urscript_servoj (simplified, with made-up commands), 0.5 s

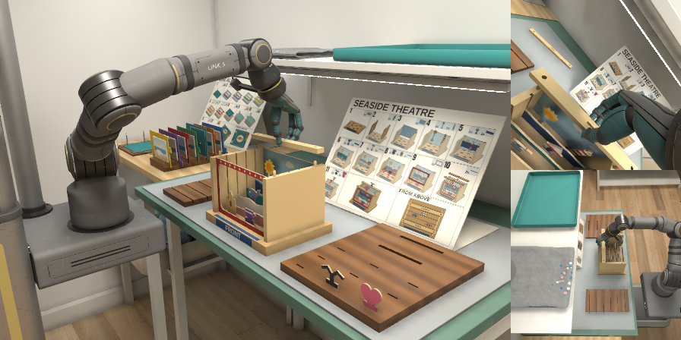R joints 102 58 106 99 -59 66 4, 445 -212 210, -7 -3 -100, 100 2 -8, 15, tips 13 23 106, 17 51 104, 3 51 104. Torso joints 473. Base. Camera -195 -1004 445, 55 78 -29, 82 -58 -2
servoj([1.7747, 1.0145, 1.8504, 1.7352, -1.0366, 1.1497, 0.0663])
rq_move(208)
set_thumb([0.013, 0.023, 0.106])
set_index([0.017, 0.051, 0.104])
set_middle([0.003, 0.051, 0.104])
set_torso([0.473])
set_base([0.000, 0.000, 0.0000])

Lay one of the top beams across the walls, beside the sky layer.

servoj([1.7821, 1.0217, 1.8359, 1.7545, -1.0435, 1.1352, 0.0664])
rq_move(254)
set_thumb([0.013, 0.040, 0.101])
set_index([0.017, 0.041, 0.101])
set_middle([0.004, 0.046, 0.103])
